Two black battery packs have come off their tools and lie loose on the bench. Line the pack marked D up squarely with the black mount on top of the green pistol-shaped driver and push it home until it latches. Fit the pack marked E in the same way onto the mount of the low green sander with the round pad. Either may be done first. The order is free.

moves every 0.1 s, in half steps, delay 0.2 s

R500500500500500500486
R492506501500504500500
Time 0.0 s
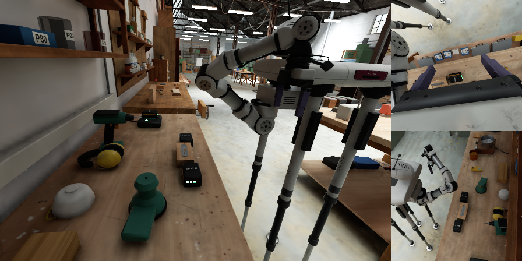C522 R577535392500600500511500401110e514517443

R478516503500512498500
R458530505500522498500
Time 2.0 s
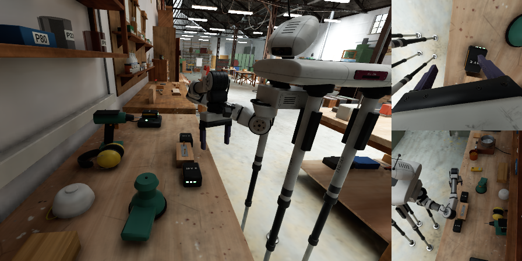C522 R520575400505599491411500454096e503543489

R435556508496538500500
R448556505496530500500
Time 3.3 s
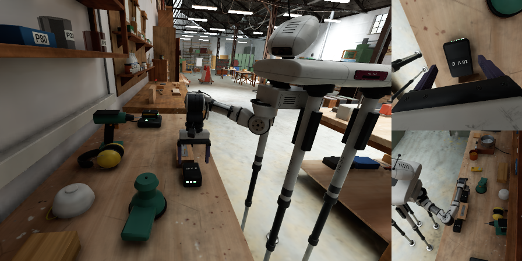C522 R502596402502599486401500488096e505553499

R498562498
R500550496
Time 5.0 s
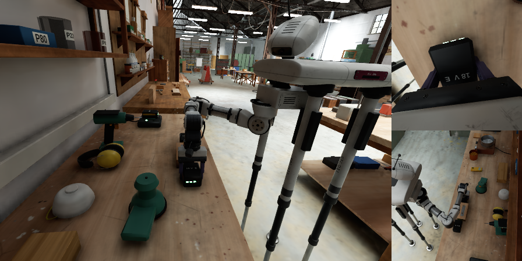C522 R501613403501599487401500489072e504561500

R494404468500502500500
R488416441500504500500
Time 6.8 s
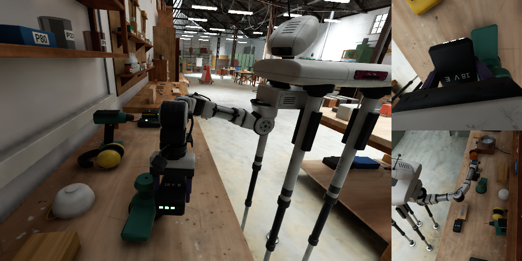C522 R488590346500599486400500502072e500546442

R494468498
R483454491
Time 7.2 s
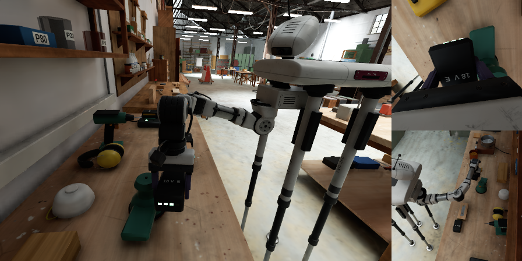C522 R487586346500599486400500502072e501545442

R440492470
R440524470500500502500
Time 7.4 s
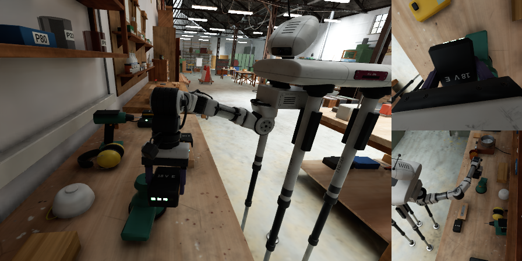C522 R483580344500599486400500502072e502543439

R448546474
R455560479
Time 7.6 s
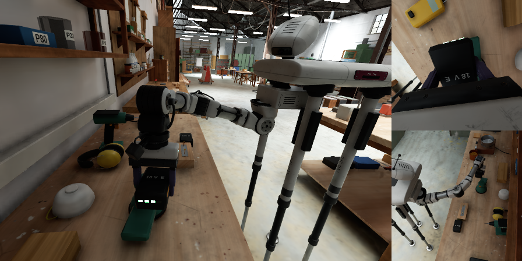C522 R476581340500599486400500502072e504543433

R463564482
R475558486
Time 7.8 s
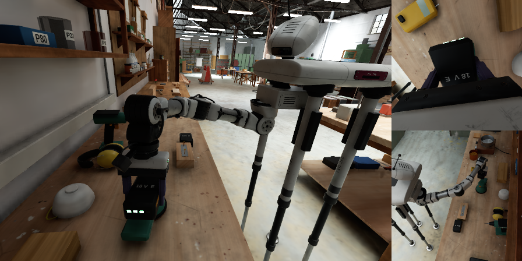C522 R471587338499599487400500502072e505546428

R486548493
R494534498
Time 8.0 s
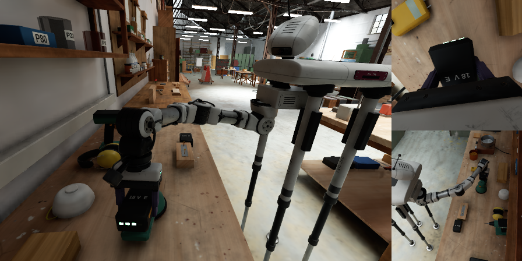C522 R467594336499599487400500502072e505550425

R498524500
R500516502
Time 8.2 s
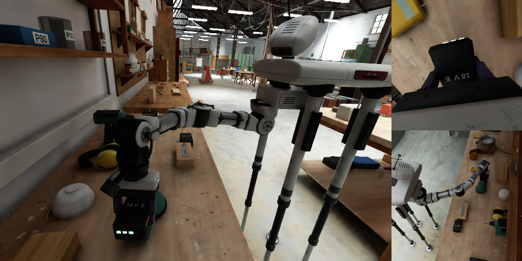C522 R466599336499599486400499502072e505553424

R500514502
R500514500
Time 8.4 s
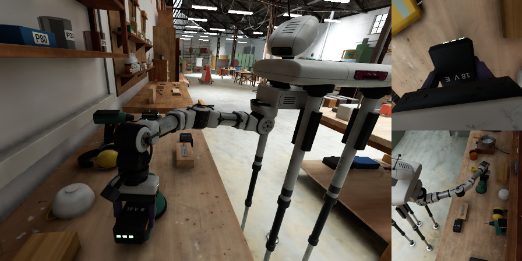C522 R466602335499599487400499502072e504554424

R500520498
R500530498
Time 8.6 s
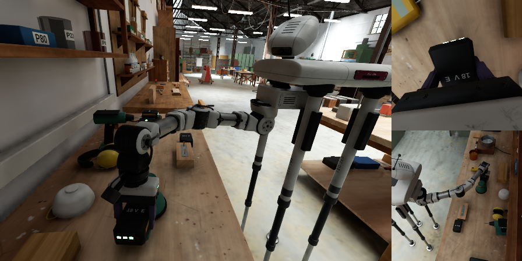C522 R466603336499599486400499502072e504555425

R500536500
R500536500
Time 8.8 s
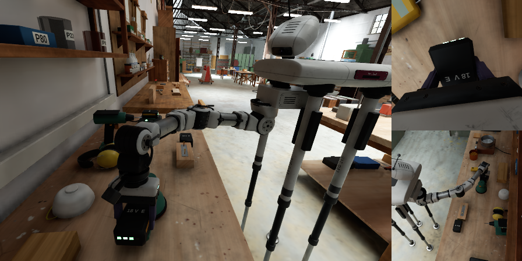C522 R466603336499599487400499501072e504555425

hold
hold
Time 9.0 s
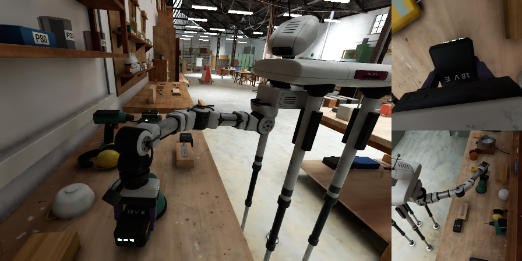C522 R466604335499599486400499501072e504555424

R496528506500502498500
hold
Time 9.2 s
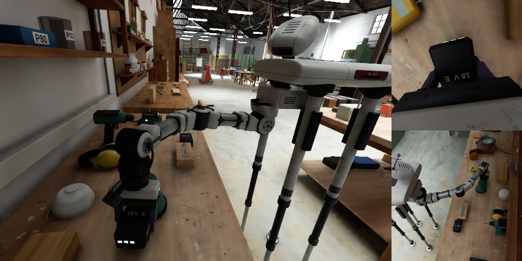C522 R466604335499599486400499501072e504556424

hold
R497532508
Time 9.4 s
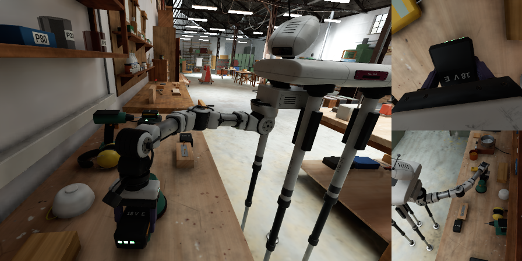C522 R466604335499599486400499501072e504556424

R497536508
R495538508
R495536508
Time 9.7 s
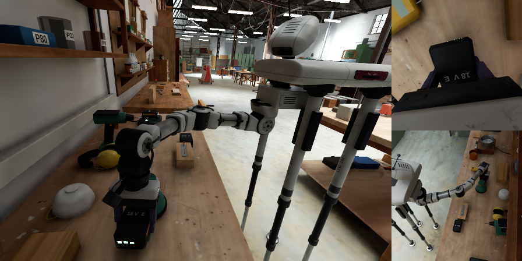C522 R466604335499599486400499500072e504556424

hold
hold
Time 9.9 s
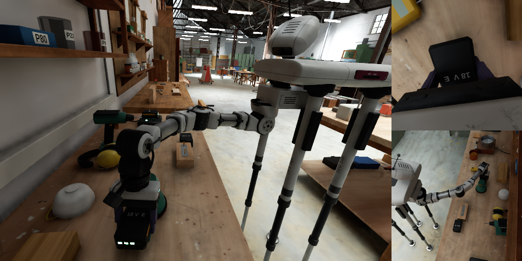C522 R466605334499599486400499500072e504556424

R495514510
R495496510
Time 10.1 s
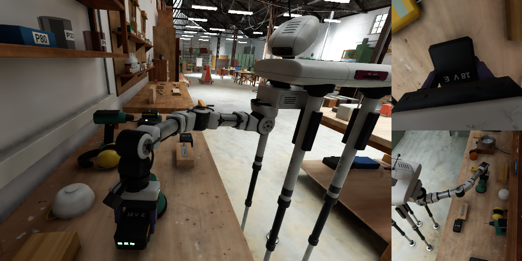C522 R466605334499599486400499500072e504556424

R495488510
R497484508
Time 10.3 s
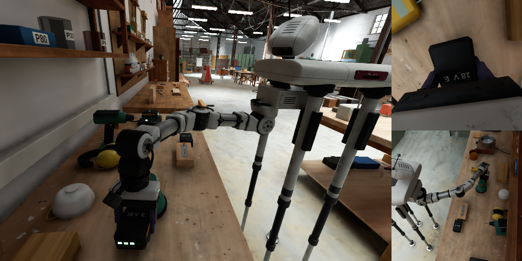C522 R466605335499599485400499501072e504556424

R500490506
R502488502
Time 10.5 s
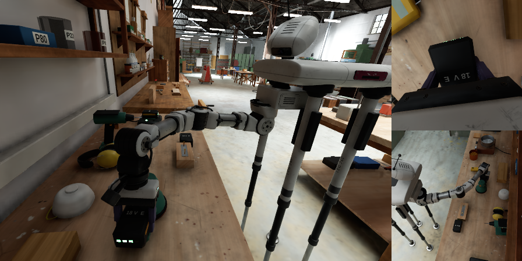C522 R465604335500599484400500502072e504556426

hold
R502490500
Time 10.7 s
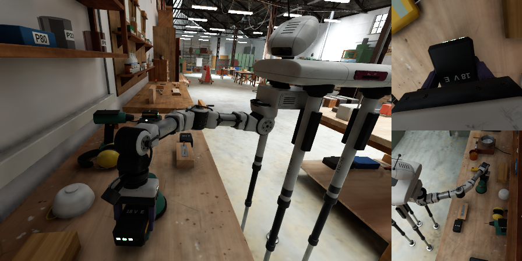C522 R465604336499599485400500502072e503556426

R502494500504500500524
R502500500
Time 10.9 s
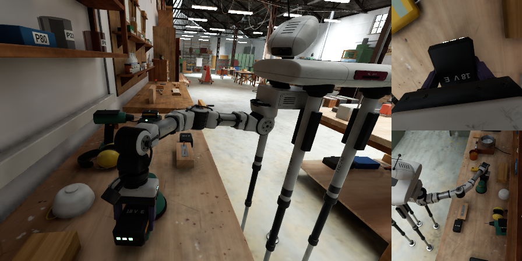C522 R465604336499599485400500502072e503556426

R502504500
R502506500
hold
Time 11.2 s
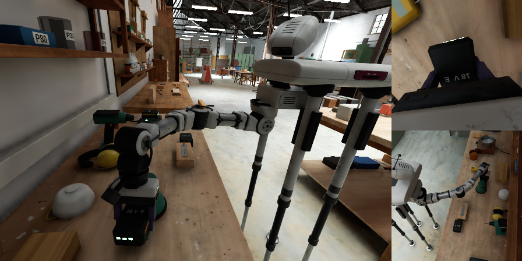C522 R465604336499599485400499502072e504556426

hold
hold
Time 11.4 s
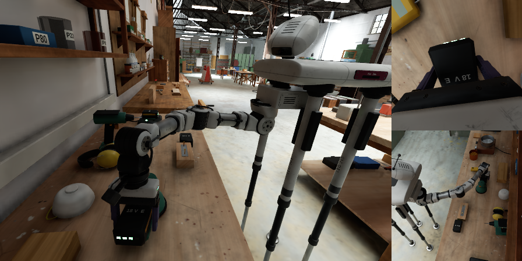C522 R466604335499599486400499502095e504556425

hold
hold
R500482500
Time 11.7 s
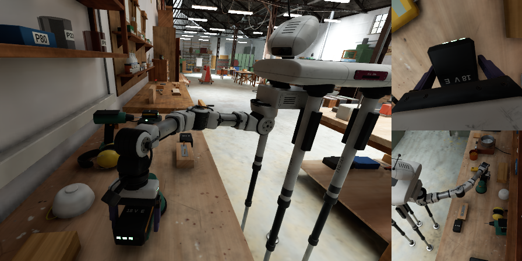C522 R466604336499599486400499502096e504556425

R500460500
R502432502
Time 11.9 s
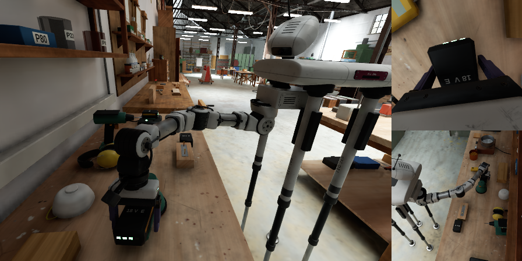C522 R466604336499599487400500502096e504556425

R503416512
R507420543498498500500
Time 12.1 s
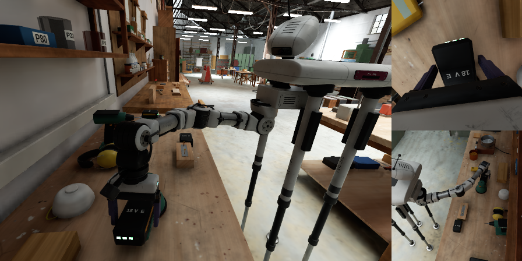C522 R466599336499599486400500502096e505554424

R511440577496498500500
R511466599494498500500
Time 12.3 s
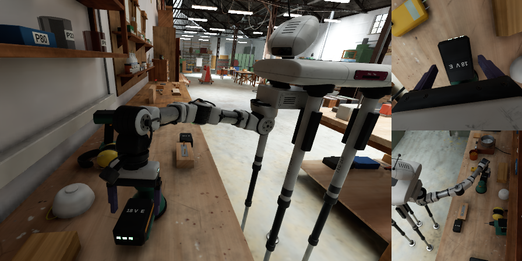C522 R466589338499599486400499502096e506549424

R515484607492498499500
R517494609492498499500
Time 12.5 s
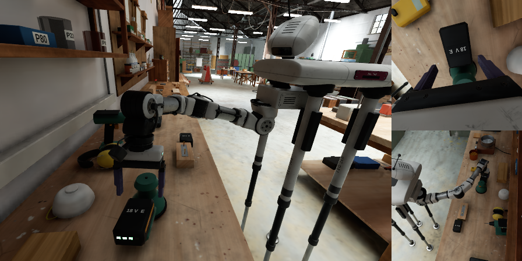C522 R467583347499599484400499501096e503546434

R517500611492498499500e487514629
R517504609492496497500
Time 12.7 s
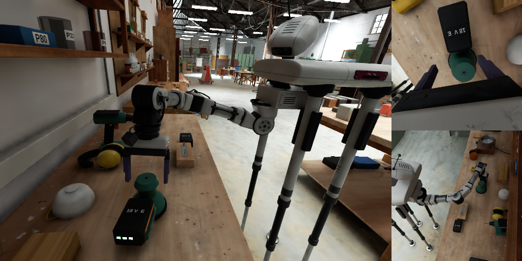C522 R469582358499598481400499500096e499545449

R517506609492496497500
R517506609492498497500
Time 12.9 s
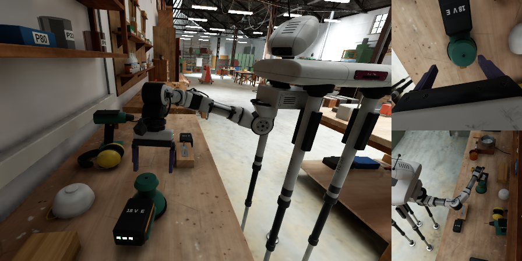C522 R471582370498598478400498499096e498546463

R517508611492498497500
R517510609492496497500
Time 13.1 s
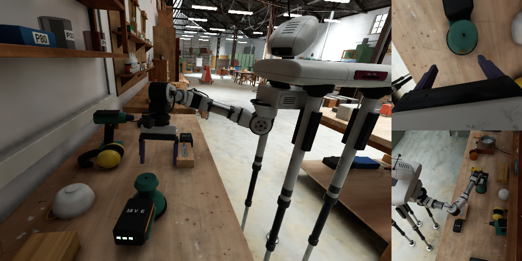C522 R473582382499597475400499498096e499548477

R517510609492496497500
R517508609490496499500
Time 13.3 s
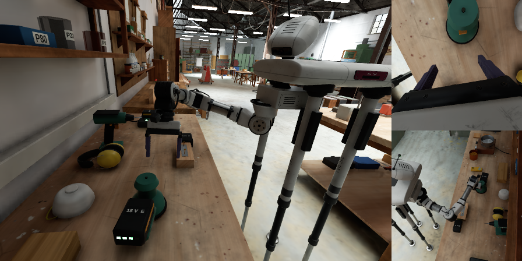C522 R475583394500596472400499497096e501550489

R517510609490498499500
R517510609492498497500
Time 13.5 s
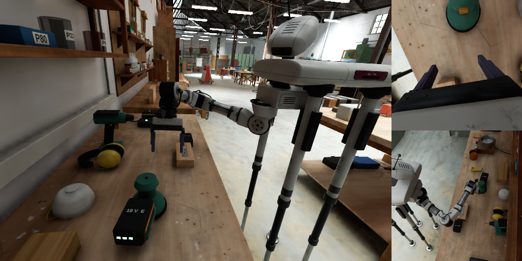C522 R477584405500595469400499496096e506554501

R517508609492496497500
R517508609490496497500
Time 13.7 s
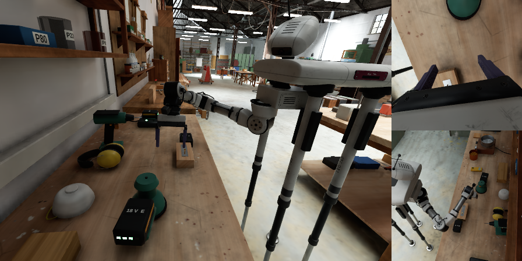C522 R479585417500594465400499495096e512558513

R517508609490496497500
R515510609492498497500
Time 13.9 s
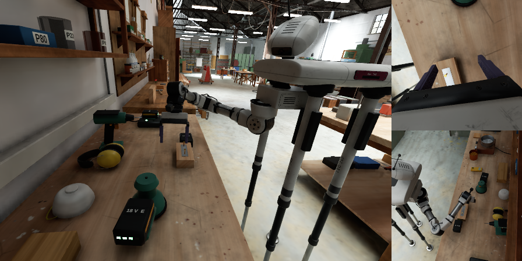C522 R481586429501592462400499494096e519562522

R515508607492498499500
R517508609492496499500
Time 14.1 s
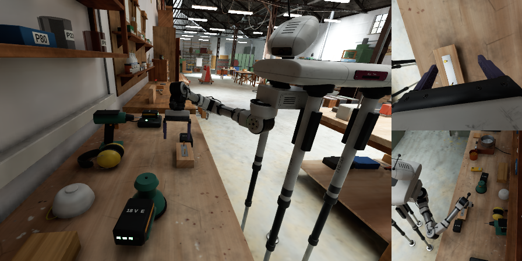C522 R483587440502591458400499493096e527568531

R517508609492496497500
R515508607492498497500
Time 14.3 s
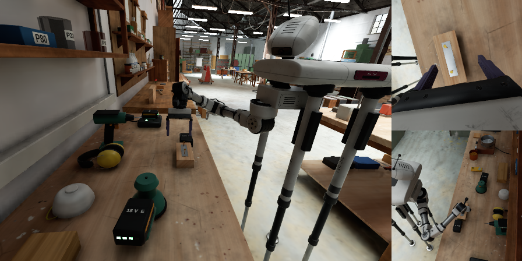C522 R485587452502589455400499492096e536573537

R515508605492498497500e580510535
R515512605494498500500e578494531
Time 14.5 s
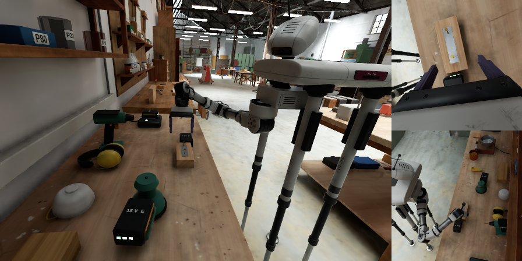C522 R487588464504588453400499491096e544577542

R515516599494498500500e576484527
R511528571e553494516
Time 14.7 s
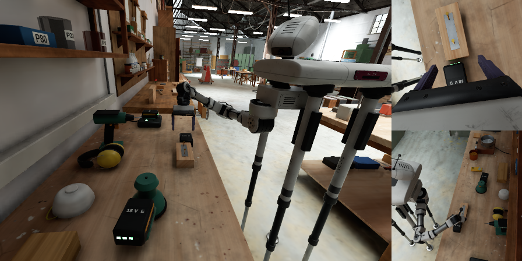C522 R489589475505586450400499490096e553579545

R505534540
R501524516500498500500
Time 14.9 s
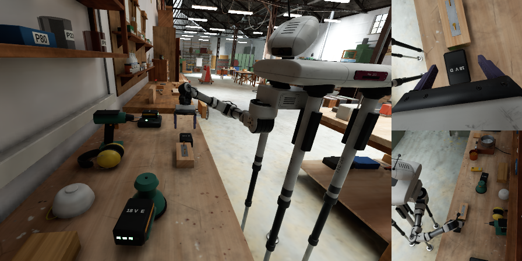C522 R490591486505585448401499490096e561578548

R500510506
hold
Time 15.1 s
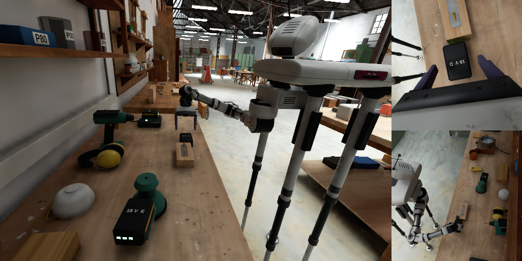C522 R491595489505585448401499489096e565579549

hold
hold
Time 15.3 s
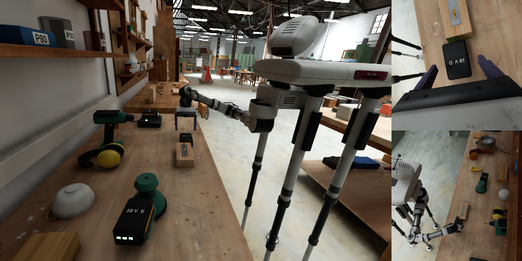C522 R491596489505585448401499489096e566580549

R503516492
R507534482500500498500
R508554476
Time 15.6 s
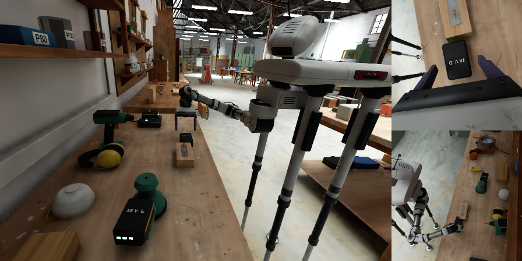C522 R491596489505585448401499489096e565580549

R504564476
R503560478
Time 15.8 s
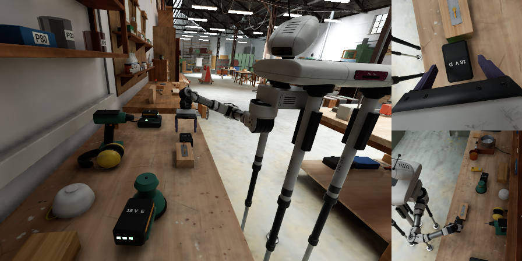C522 R492599487506585448401500488096e566582549

R503546482500500500460
R501526490500500500460
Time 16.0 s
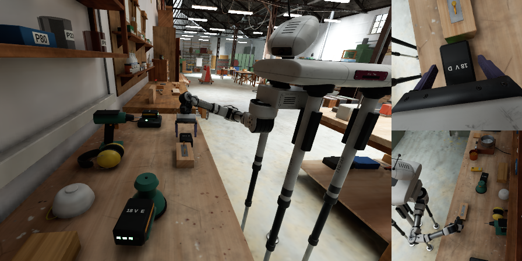C522 R492606485506585448401500489096e567586548

R500510498500500500460
R500502500
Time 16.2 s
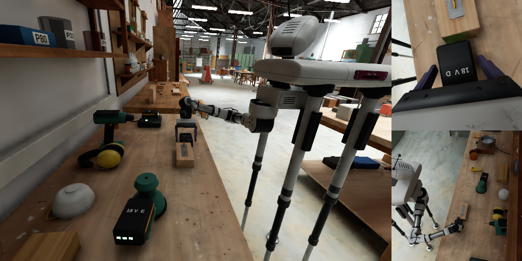C522 R492611483506585448401500488096e567589548

R500500500500500500460
R500500500500500500460
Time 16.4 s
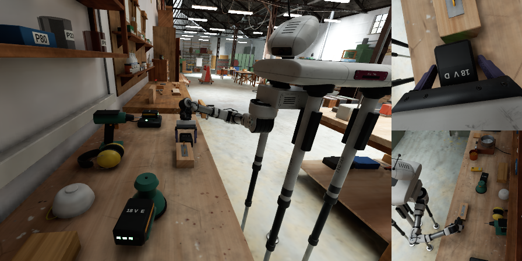C522 R492613482506585448401500488092e567590548

R500500500500500500490
R500500500500500500490
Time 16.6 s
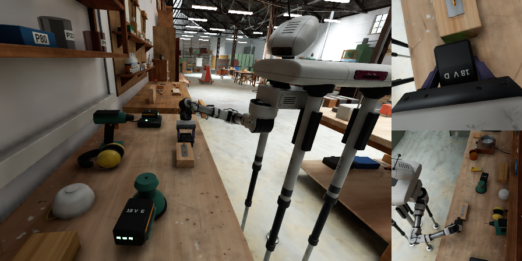C522 R492613482506585448401500488072e567590548

R500500500500500500490
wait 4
R500484500
R500464500
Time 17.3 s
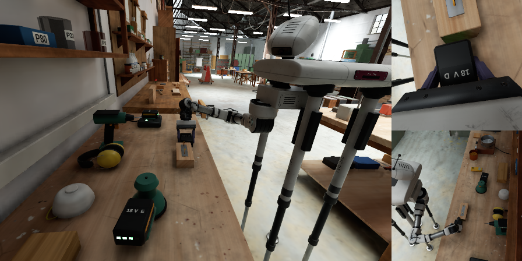C522 R492613482506585448401500488072e567590548

R498434498
R492412497500504500500
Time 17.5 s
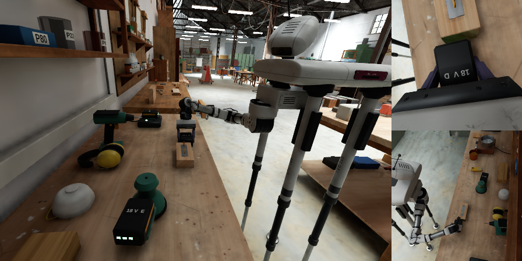C522 R492611482506585448401500488072e567590548

R474408494500518500500
R455416489500530500500
